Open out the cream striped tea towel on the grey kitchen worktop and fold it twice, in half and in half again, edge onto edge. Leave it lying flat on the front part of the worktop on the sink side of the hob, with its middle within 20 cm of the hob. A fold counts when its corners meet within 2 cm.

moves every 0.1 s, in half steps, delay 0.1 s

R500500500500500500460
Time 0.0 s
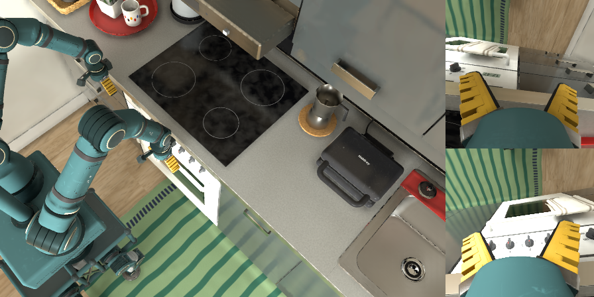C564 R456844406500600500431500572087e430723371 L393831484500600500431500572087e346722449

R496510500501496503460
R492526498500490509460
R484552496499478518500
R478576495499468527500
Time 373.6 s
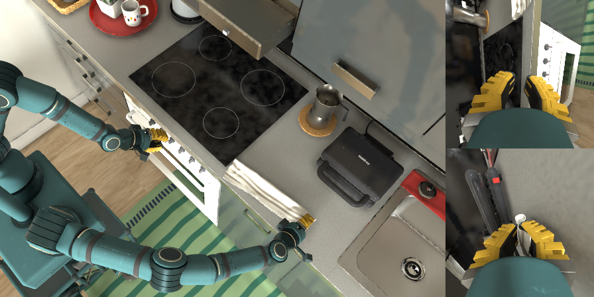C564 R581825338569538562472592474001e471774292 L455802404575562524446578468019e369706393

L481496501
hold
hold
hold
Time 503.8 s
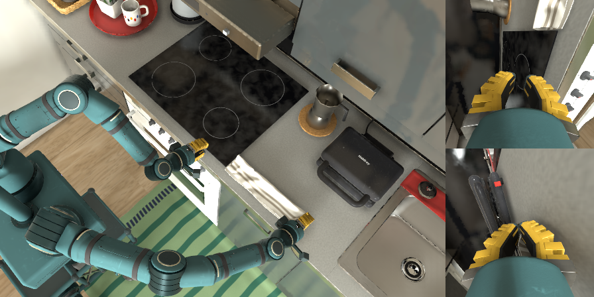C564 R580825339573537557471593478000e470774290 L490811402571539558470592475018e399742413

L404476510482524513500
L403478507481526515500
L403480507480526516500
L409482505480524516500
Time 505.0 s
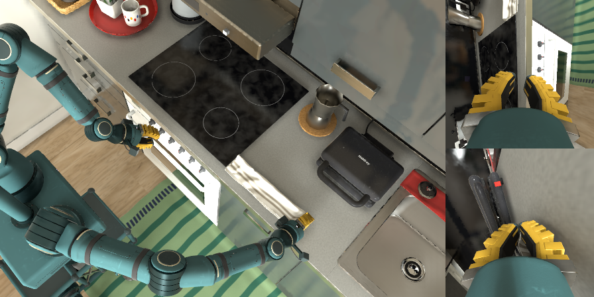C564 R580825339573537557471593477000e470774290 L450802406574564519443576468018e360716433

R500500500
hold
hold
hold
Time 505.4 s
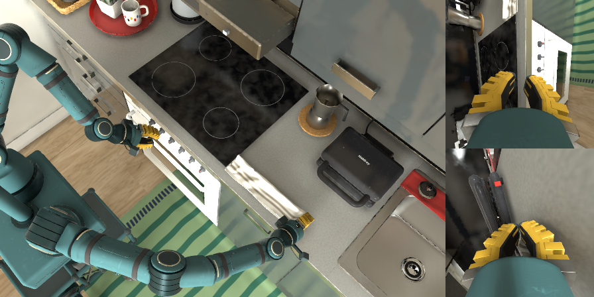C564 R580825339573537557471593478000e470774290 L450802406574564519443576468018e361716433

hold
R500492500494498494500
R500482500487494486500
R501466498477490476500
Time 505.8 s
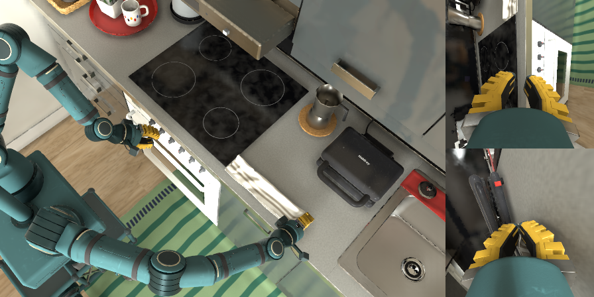C564 R580824339573537557472593476000e470774290 L450802406574564519443576468018e361716433

R501454498469484465500
R502446501464482460500
R498444504462480457500
R491444513463482455500
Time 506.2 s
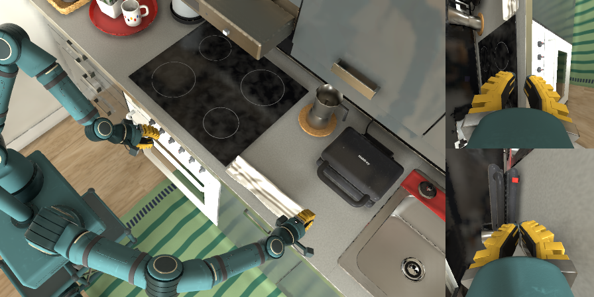C564 R581816339575532558496590456000e468772286 L450802406574564519443576468018e361716433

R481448522461482454500
R471452532463482455500
R465452540462482452500
R459458546464484453500
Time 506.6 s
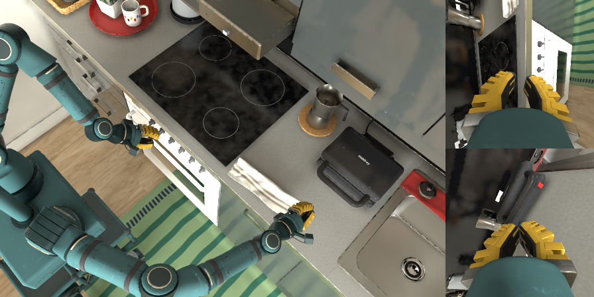C564 R577805343577523560529570435000e465774280 L450802406574564519443576468018e361716433

R455462551463484455500
R449470557460484456500
R447478560459486458500
R443486565457486457500
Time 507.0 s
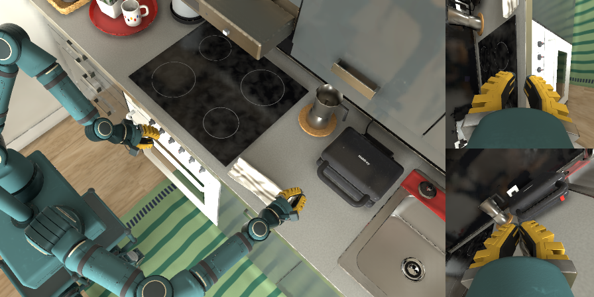C564 R568797353576515563555537425000e462778274 L450802406574564519443576468018e361716433

R443492565458488459500e498490499
R444502563457488461500e502480505
R445510559455486462500e502476508
R451524553453486465500e503474511
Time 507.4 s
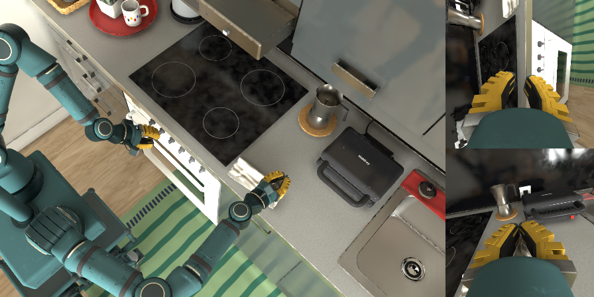C564 R556795367574512566567495426000e462777274 L450802406574564519443576468018e361716433

R452530551451486465500
R453536550451488465500
R457536547452488467500
R458540544452488467500
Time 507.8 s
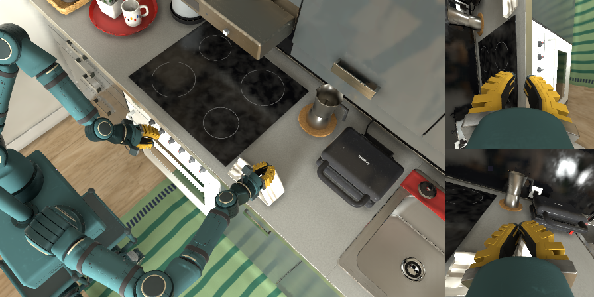C564 R546801377572516568566455441000e463772277 L450802406574564519443576468018e361716433

R463542539454486468500
R468544535456488472500
R472542530460488474500
R478532524470492479500
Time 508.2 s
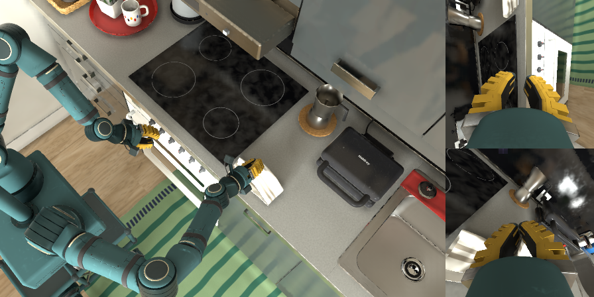C564 R538809385570522568557425466000e466764284 L450802406574564519443576468018e361716433

R485520515480494487500
R492512507489498494500
hold
hold
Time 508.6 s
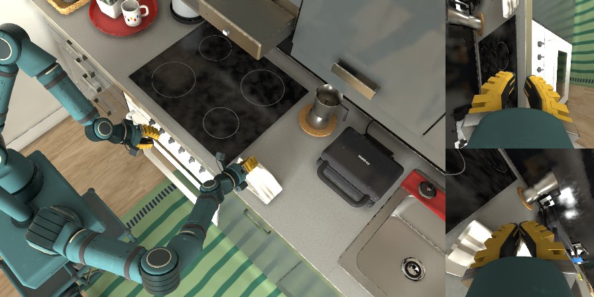C564 R534814389570525567549415481000e467762289 L450802406574564519443576468018e361716433

hold
hold
hold
hold
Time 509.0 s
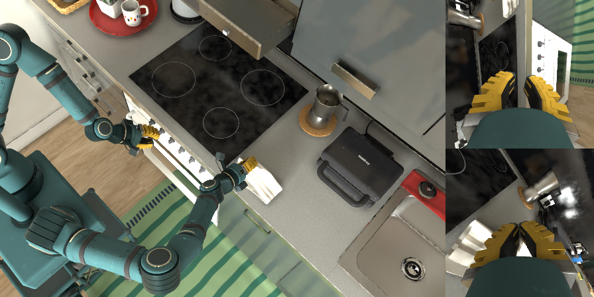C564 R534814389570526567549415481000e467761289 L450802406574564519443576468018e361716433

hold
hold
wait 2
R496502503496498498500
R492506507495494497500e502512496
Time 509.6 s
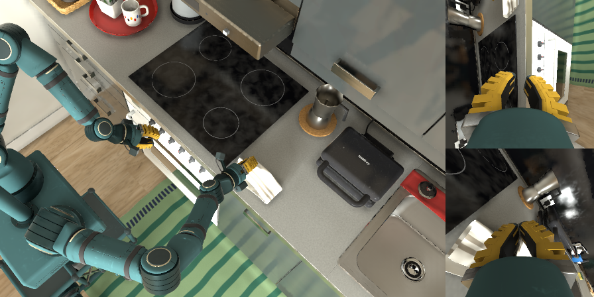C564 R534814389570526567549415481000e467761289 L450802406574564519443576468018e361716433

R486510513492490494500e503520495
R481516515489488492500e504516497
R477516517486488488500
R476516519486486488500e504510502
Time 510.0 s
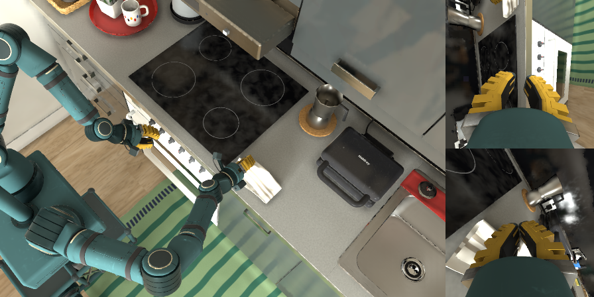C564 R532816391567527569546412489000e467764289 L450802406574564519443576468018e361716433

R478518515488486489500e504522500
R482518513489488492500e503516499
R483516514489488492500e503506504
R483516514490488490500
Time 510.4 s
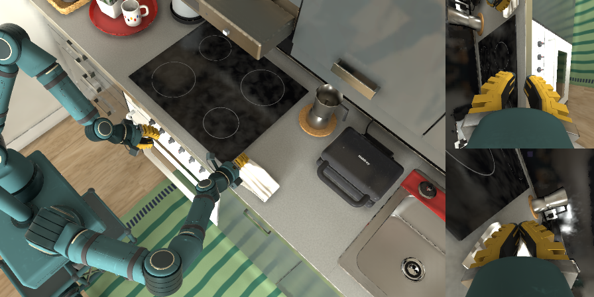C564 R527820394563528573540408501000e468767289 L450802406574564519443576468018e360716433

R489512508493492492500
R493510505496494495500
R496504503
hold
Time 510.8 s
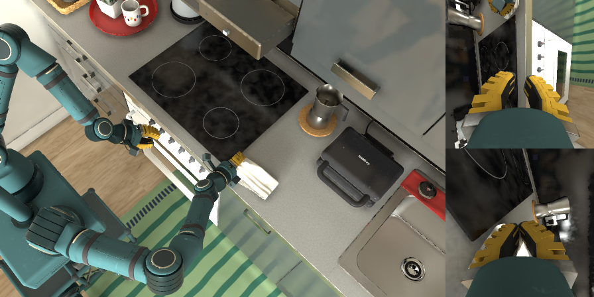C564 R525822396559529575534406509000e469768290 L450802406574564519443576468018e360716433

hold
hold
R504492497503504506500
R507482495508508511500
R511466492516514520500
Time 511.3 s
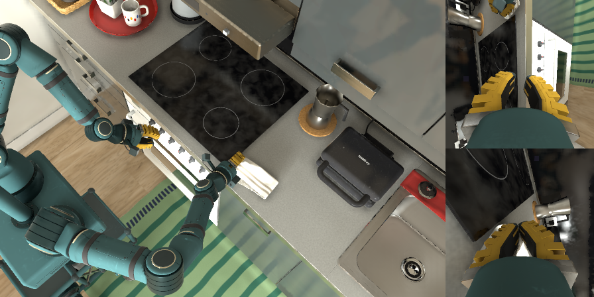C564 R525822396559529575535407508000e469767290 L450802406574564519443576468018e360716433

R517454489522520527500
R525444484528524533500
R527444480528524536500
R534444475530522537500
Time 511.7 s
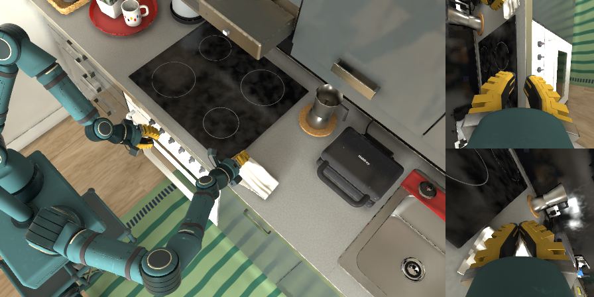C564 R528813394563530571551415490000e467762289 L450802406574564519443576468018e360716433

R543440471533520536500
R548444467534518534500
R551444464534518534500
R556450460532516533500
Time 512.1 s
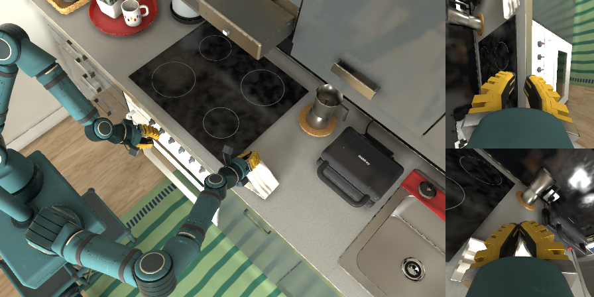C564 R536802388566531569568436464000e464758286 L450802406574564519443576468018e360716433

R558458456532516533500
R559470450531514530500
R560476448530514530500
R557492449523512524500
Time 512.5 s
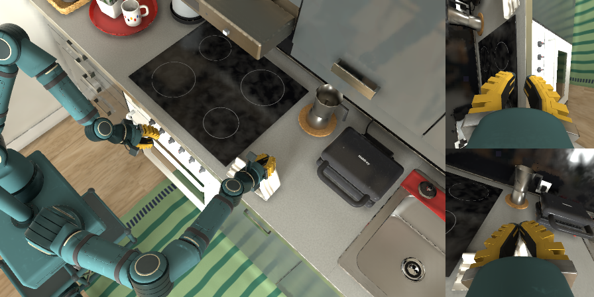C564 R548793379566531568575463444000e462755284 L450802406574564519443576468018e360716433

R549504456517508518500
R537516465512506511500
R524516477506504506500
R511510488
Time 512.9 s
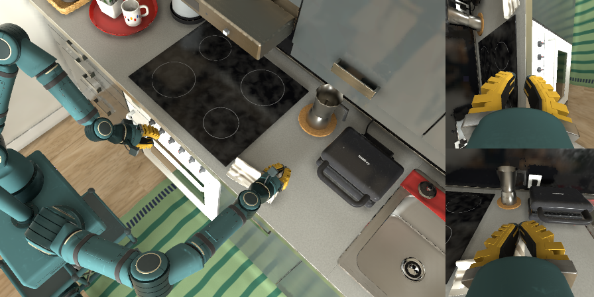C564 R558793370566531568575482436000e463755285 L450802406574564519443576468018e360716433

R502502496500500500500
hold
hold
hold
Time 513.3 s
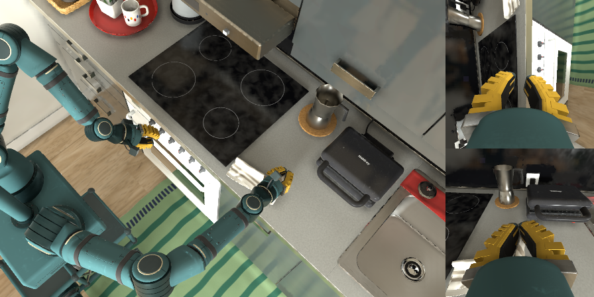C564 R560794369566531568574483435000e463757284 L450802406574564519443576468018e360716433

hold
hold
hold
hold
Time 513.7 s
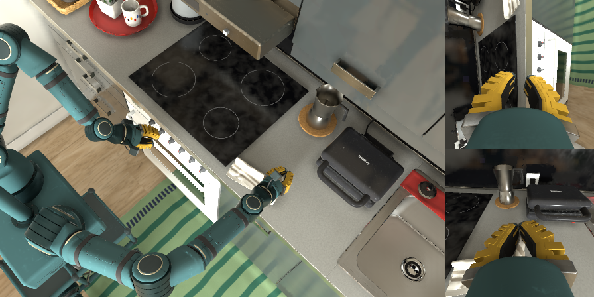C564 R559794369566531568574483435000e463757284 L450802406574564519443576468018e360716433

hold
hold
hold
hold
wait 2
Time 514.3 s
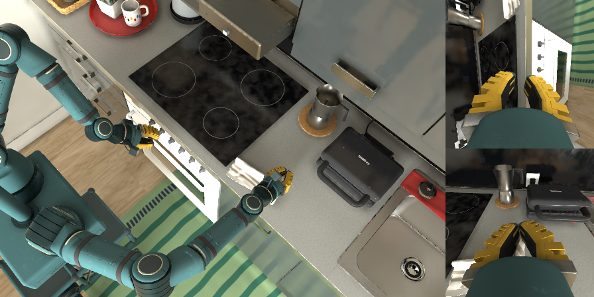C564 R560794369566531568574483435000e463757284 L450802406574564519443576468018e360716433

R495508504496498495500
R488516509490498490500
R475526516481496481500
R465534522473494474500
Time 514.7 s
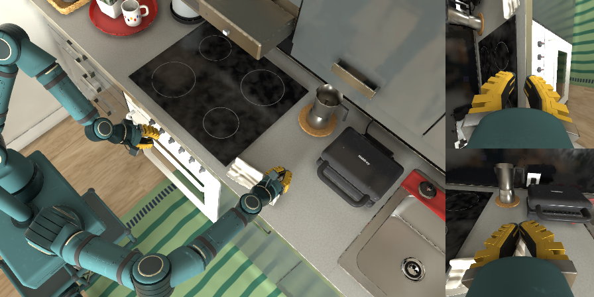C564 R558796369567531568574479436000e463758284 L450802406574564519443576468018e360716433

R459540526467492469500e503522490
R459542530465492468500
R458542532465492468500
R455542533465492468500
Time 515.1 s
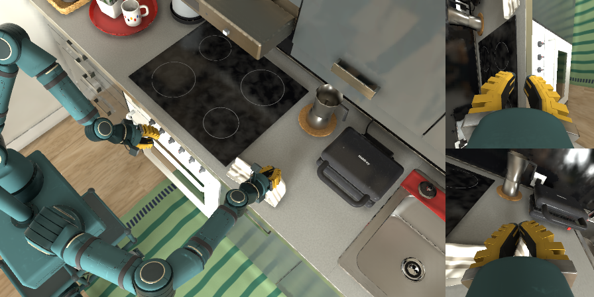C564 R551803374570531564570451448000e464762282 L450801406574564519443576468018e361716433

R457536529467490469500
R459536530468490471500
R462532528470492475500
R462528528474494477500
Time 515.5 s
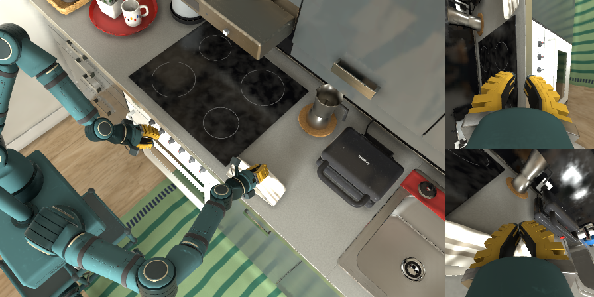C564 R542811381573530562558426467000e465765284 L450802406574564519443576468018e361716433

R463524526476494481500
R466524525477494483500
R468522526479494484500e508504518
R470520522481496485500e509520509
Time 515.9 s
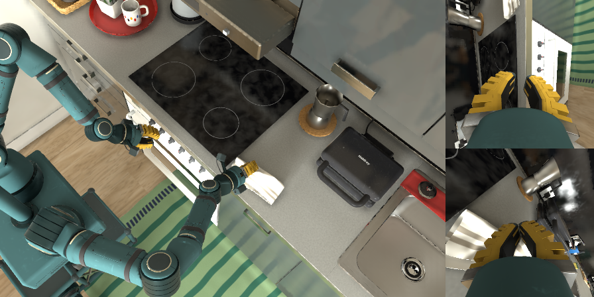C564 R534816386574529560547413484000e467764288 L450802406574564519443576468018e361716433

R476516519484496487500e508522506
R484510512489498492500e504512505
R493506505
hold
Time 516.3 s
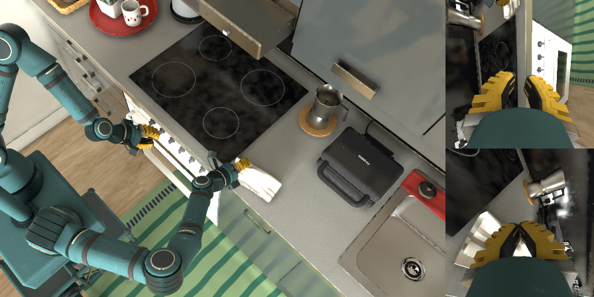C564 R529820390576529559539408495000e469767290 L450802406574564519443576468018e361716433

hold
hold
hold
R499500502500496500500
R496500503502494501500
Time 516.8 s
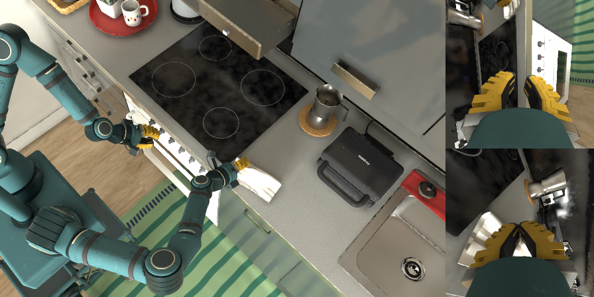C564 R529820390576529558539408495000e469767290 L450802406574564519443576468018e360716433

R493502505502490501500
R489502508502488501500
R488500509502486501500
R488500509503486504500
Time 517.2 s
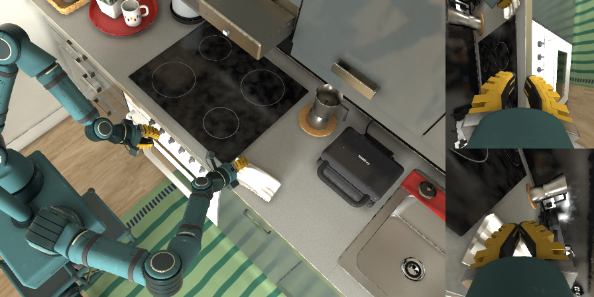C564 R528820391572529563540408497000e468769288 L450802406574564519443576468018e360716433

R491500509501488503500
R494500506502492501500
R498500504
hold
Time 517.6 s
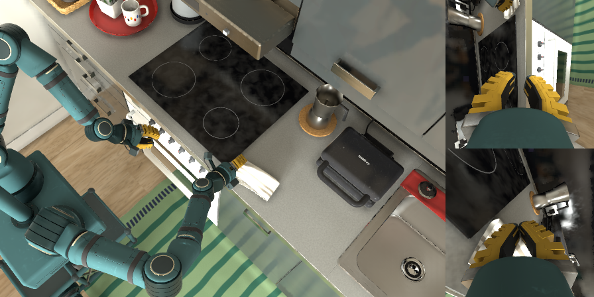C564 R526820393566529569542409499000e468770287 L450802406574564519443576468018e360716433

hold
hold
hold
hold
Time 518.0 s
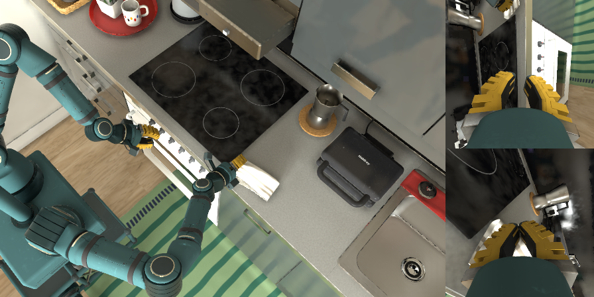C564 R526820393566529570541409499000e468771286 L450802406574564519443576468018e360716433

hold
hold
hold
hold
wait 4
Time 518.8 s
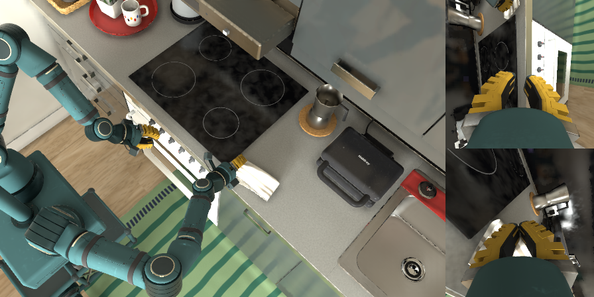C564 R526820393566529570541409499000e468771286 L450802406574564519443576468018e360716433

R504498497506502506500
R508494493513506514500
R517490484522510526500
R524486481532514533500
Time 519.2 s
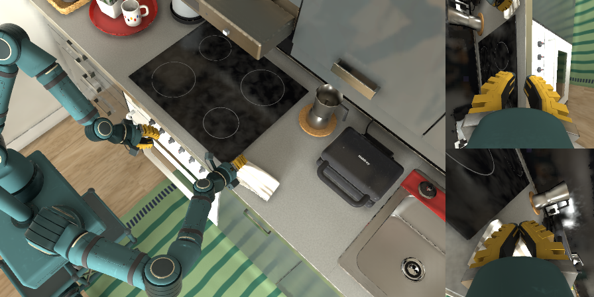C564 R526820392566529570545411494000e468772286 L450802406574564519443576468018e360716433

R528484477538516539500
R528482477541518542500
R530480478543518543500
R527480478543518543500
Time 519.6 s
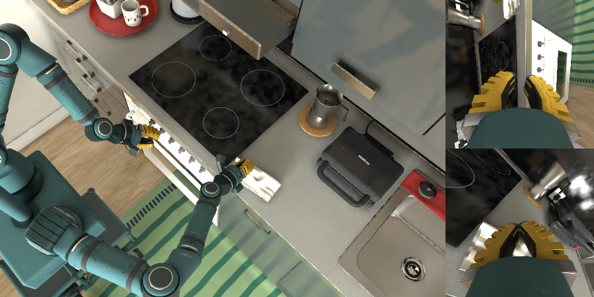C564 R532817388566529570565431468000e466776281 L450802406574564519443576468018e360716433

R528478477543518543500
R527474478542518545500e494498490
R527474478541518542500e497494496
R527472480543518543500e497494496
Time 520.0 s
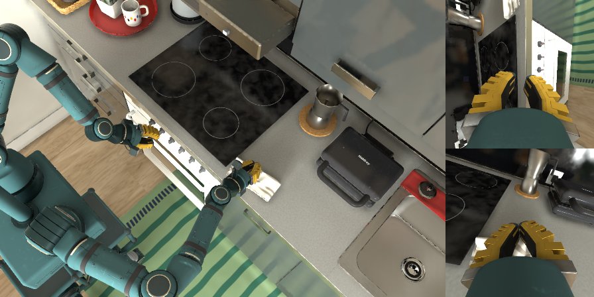C564 R538812383565529570575467443000e465779278 L450802406574564519443576468018e360716433

R527474480543518543500e497498494
R527472480543520543500e497492496
R527474480539518541500e496488495
R524476481536516540500e498490499
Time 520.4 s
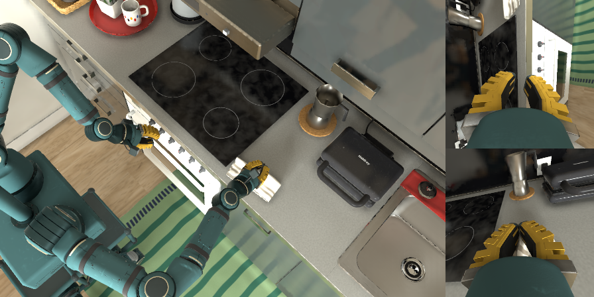C564 R543806380565529570571509430000e464777277 L450801406574564519443576468018e361715433

R519480485528512529500e498490499
R512486491519508519500e500496500
R505494496509504509500e500498500
hold
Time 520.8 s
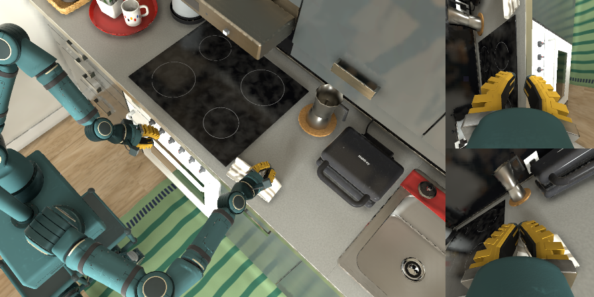C564 R547802376565529570559539429000e464775277 L450801406574564519443576468018e361716433

R500502500
R500500500500500500500
hold
R500500500
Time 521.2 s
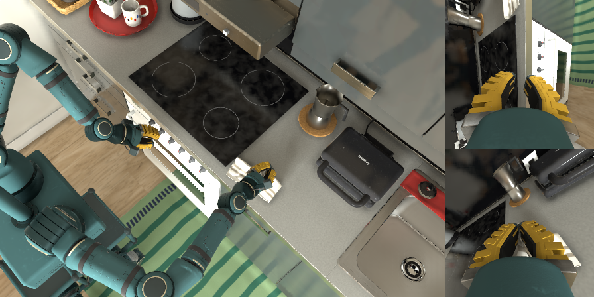C564 R547802376565529570558540429000e464775276 L450802406574564519443576468018e361716433

hold
hold
hold
hold
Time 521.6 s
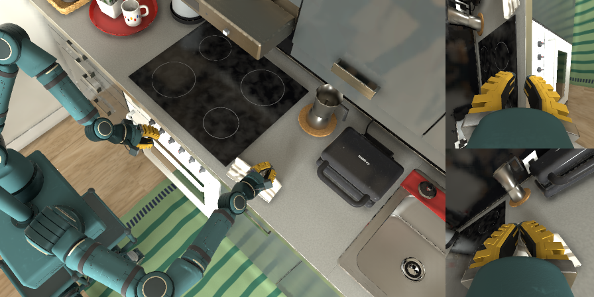C564 R547802376565529570558540429000e464775276 L450802406574564519443576468018e361716433

hold
hold
hold
hold
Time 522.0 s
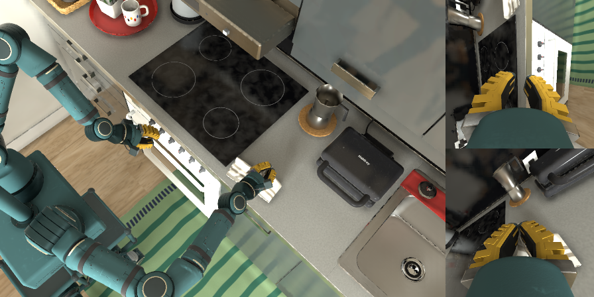C564 R547802376565529570558540429000e464775276 L450802406574564519443576468018e361716433

hold
hold
hold
hold
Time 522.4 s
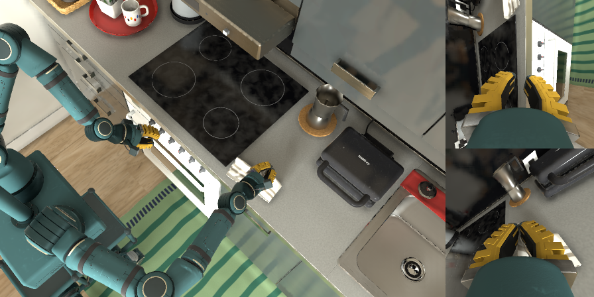C564 R547802376565529570558540429000e464775276 L450802406574564519443576468018e361716433

hold
hold
hold
hold
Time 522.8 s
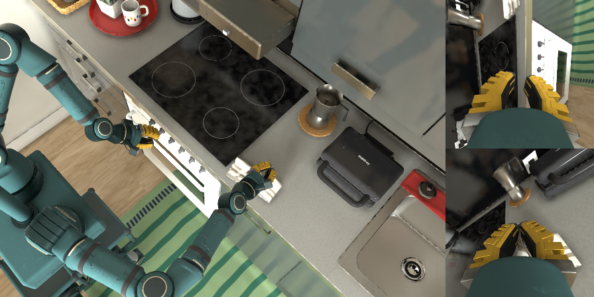C564 R547802376565529570558540429000e464775276 L450802406574564519443576468018e361716433

hold
hold
hold
hold
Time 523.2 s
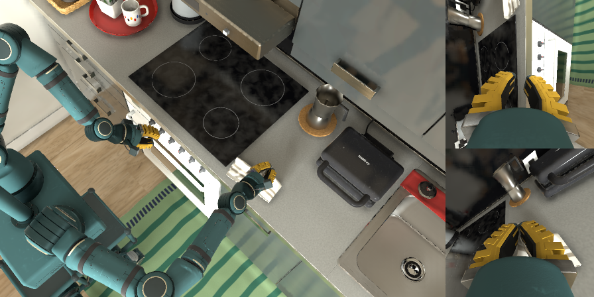C564 R547802376565529570558540429000e464775276 L450802406574564519443576468018e361716433

hold
hold
hold
hold
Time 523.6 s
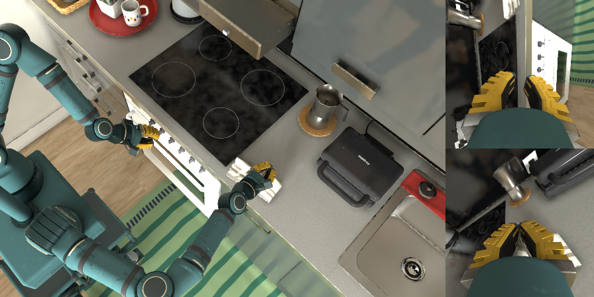C564 R547802376565529570558540429000e464775276 L450802406574564519443576468018e361716433

hold
hold
hold
hold
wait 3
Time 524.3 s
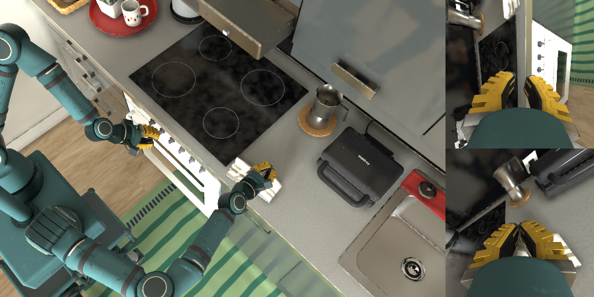C564 R547802376565529570558540429000e464775276 L450802406574564519443576468018e361716433

hold
hold
hold
hold
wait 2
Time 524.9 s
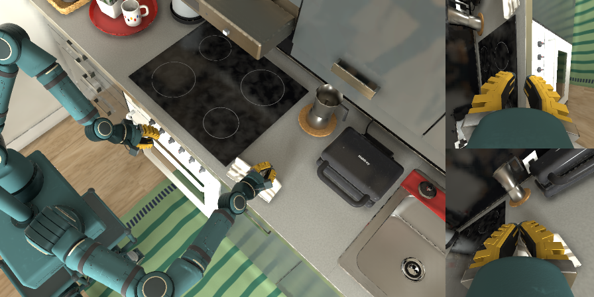C564 R547802376565529570558540429000e464775276 L450802406574564519443576468018e361716433

hold
hold
hold
hold
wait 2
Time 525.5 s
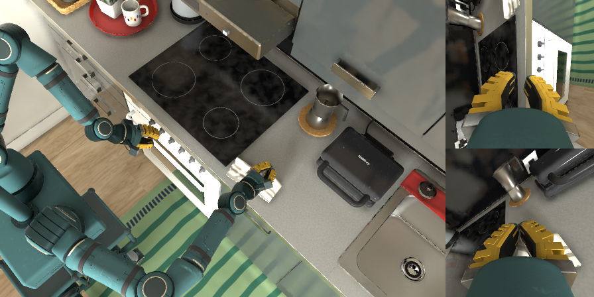C564 R547802376565529570558540429000e464775276 L450802406574564519443576468018e361716433

hold
hold
hold
hold
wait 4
